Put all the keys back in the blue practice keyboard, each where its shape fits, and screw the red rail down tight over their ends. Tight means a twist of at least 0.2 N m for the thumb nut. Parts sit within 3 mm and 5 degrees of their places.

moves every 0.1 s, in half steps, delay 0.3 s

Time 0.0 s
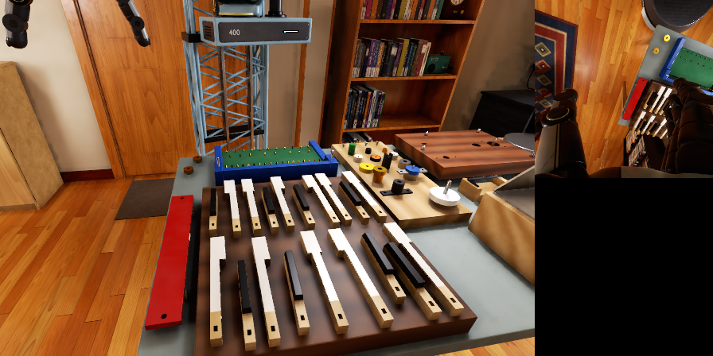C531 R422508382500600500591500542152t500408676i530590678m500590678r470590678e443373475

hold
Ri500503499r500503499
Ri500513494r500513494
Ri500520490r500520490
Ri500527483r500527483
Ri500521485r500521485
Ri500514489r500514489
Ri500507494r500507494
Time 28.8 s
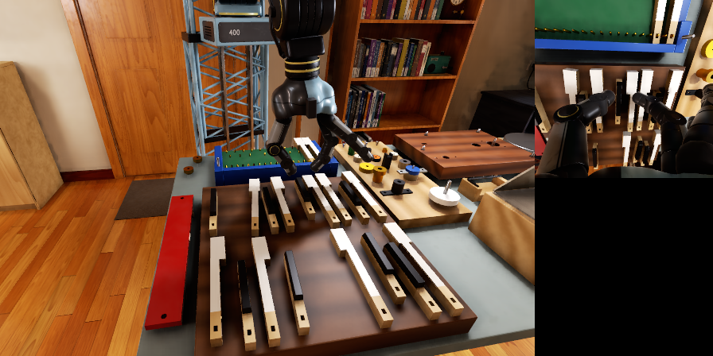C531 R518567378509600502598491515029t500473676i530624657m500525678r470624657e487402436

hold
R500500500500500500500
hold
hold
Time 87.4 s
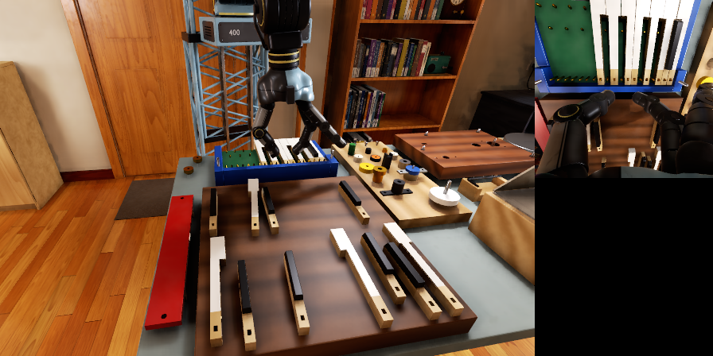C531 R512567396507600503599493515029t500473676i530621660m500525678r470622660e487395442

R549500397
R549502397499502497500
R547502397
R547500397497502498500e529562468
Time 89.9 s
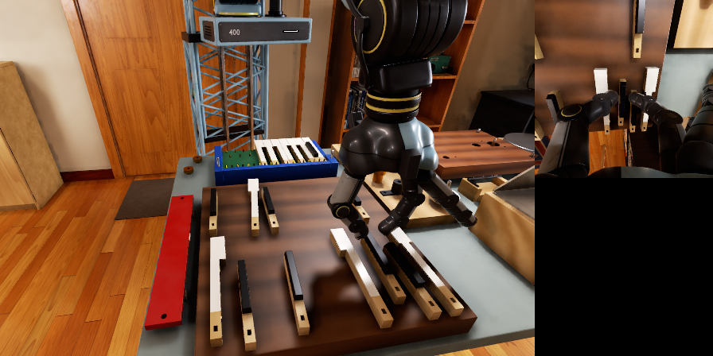C531 R541569334509600501599491511010t500481674i530622659m500515675r470621660e502433421

R501522498t500497501r500504496
R500520500
R499514502
R499508502r500505496
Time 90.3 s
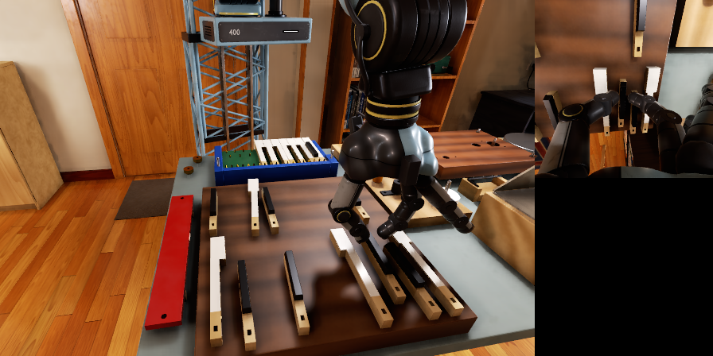C531 R541572333509600501599491511015t500480675i530624657m500518677r470622659e502435420

Rr500505496
hold
R500500500r500500499
hold
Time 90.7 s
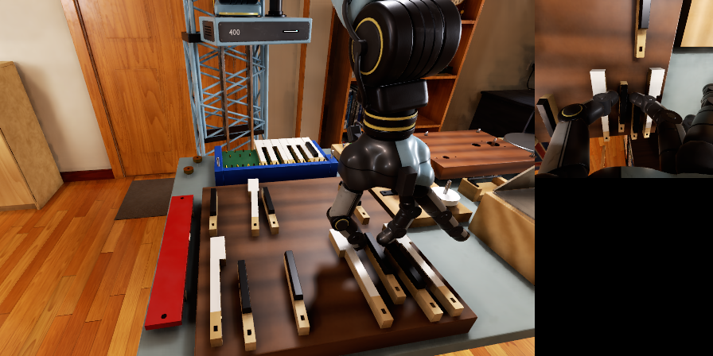C531 R541575333509600501599491511017t500479676i530624657m500519678r470622660e502437420

Rt500503500m500496500
Rt500505500m500495500
Rm500494500
Rt500505500m500494500
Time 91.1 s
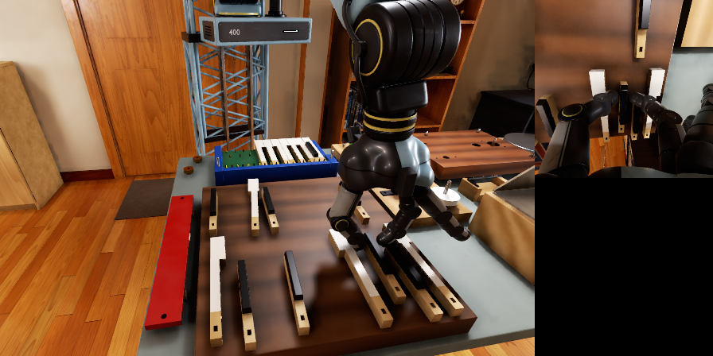C531 R541575333509600501599491511017t500479676i530624657m500519678r470621660e502437419

Rt500505500m500498500
Rt500503498i500499501m500494497r500505496
Rt500507497i500495504m500487494r500501499
Rt500510495i500493506m500481491r500496503
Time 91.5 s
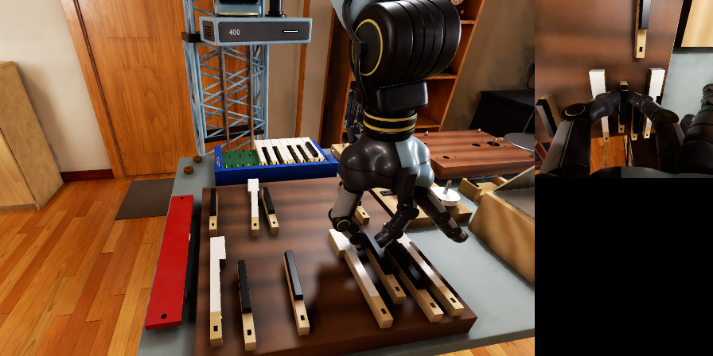C531 R541575333509600501599491511008t500483676i530624657m500514679r470619662e502437419

R500492500i500492506m500483492r500493506
R500478500t500511496i500492506m500483493r500494505
R499458506i500492506r500496503
R496438518i500492505r500496503
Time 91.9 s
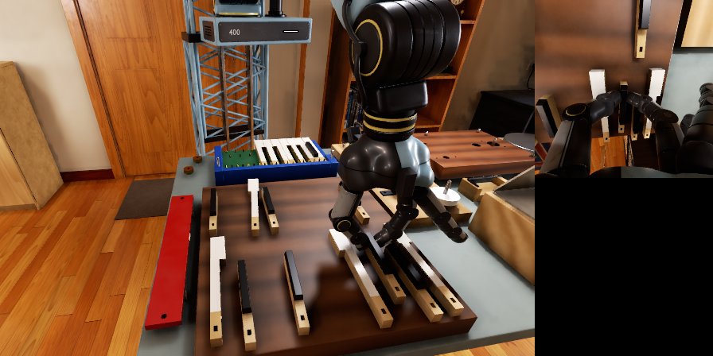C531 R541575333509600501599491511006t500484676i530620660m500513678r470617663e502437419

R492440544i500492505
R484464579i500492505r500498501
R481488601500498500500i500492504
R479496607i500492504
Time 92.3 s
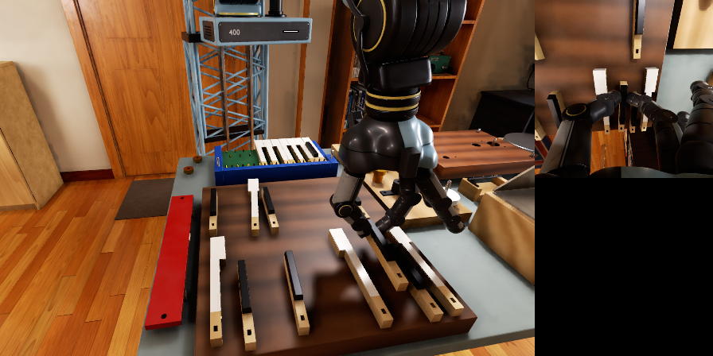C531 R541567335509600501599491511005t500484676i530611667m500513678r470610669e501430422

R480498610i500493504r500497502
R481500608502498501500i500495503r500495503
R479500607502496501500
R479498607e493450538
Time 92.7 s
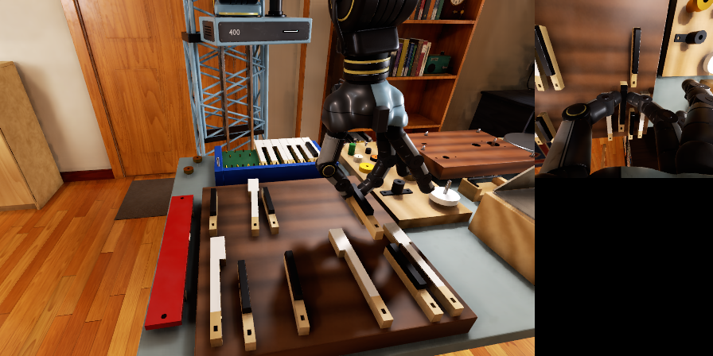C531 R537563354510600500599490512005t500484676i530601673m500513678r470608670e498413430

R476498607503498499500e495452539
R478500609e494456536
R479500607502498501500
R479500607
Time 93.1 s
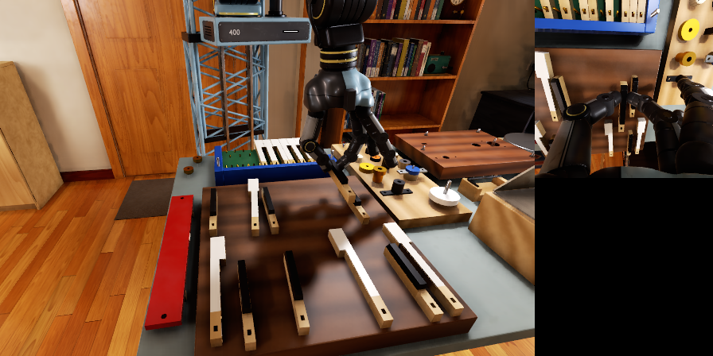C531 R532563377510600500599491514005t500484676i530596676m500513678r470603673e496400439

R479498607500498500500
R477498606500496500500
R479500602
R483504597
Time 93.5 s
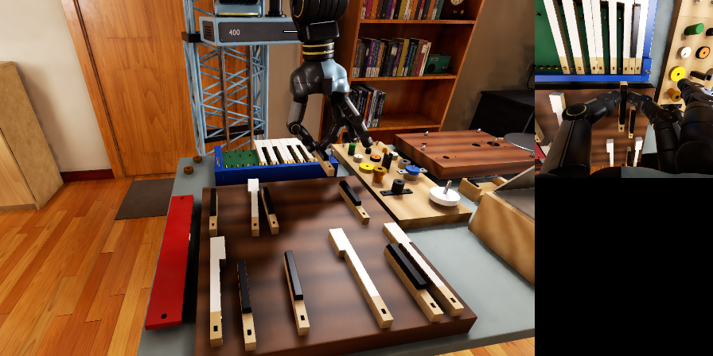C531 R528563400510600500598490515005t500484676i530596676m500513678r470603673e495391447

R486514576
R491524541
R496526514
R499516502
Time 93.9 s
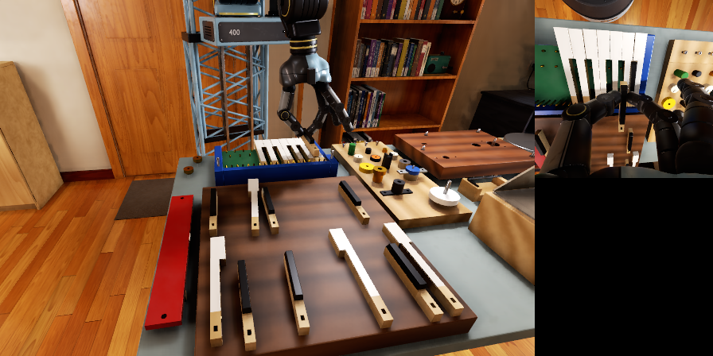C531 R523563424510600500598490517005t500484676i530596676m500513678r470603673e495385453

hold
hold
hold
hold
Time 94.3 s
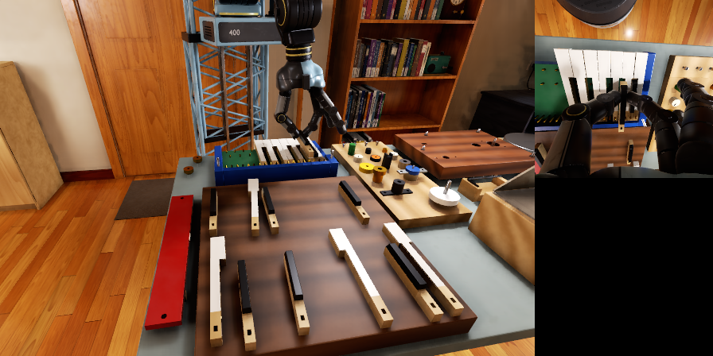C531 R522567428510600500598490517005t500484676i530596676m500513678r470603673e496387451

hold
hold
R500506500502498501500
R500512500504498500500
R499516497
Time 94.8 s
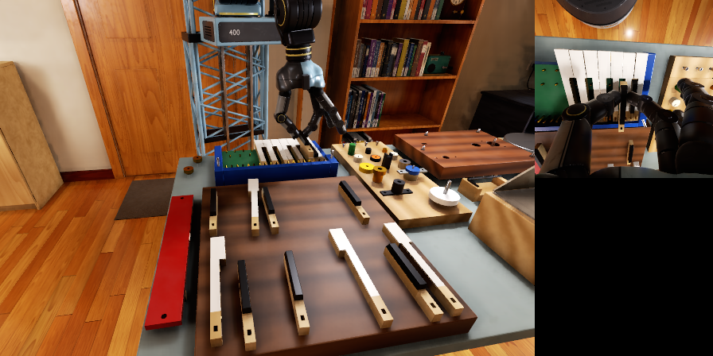C531 R522567428510600500598490517005t500484676i530596676m500513678r470603673e496387451

R499514497
R500510500
R501510498
R499512497
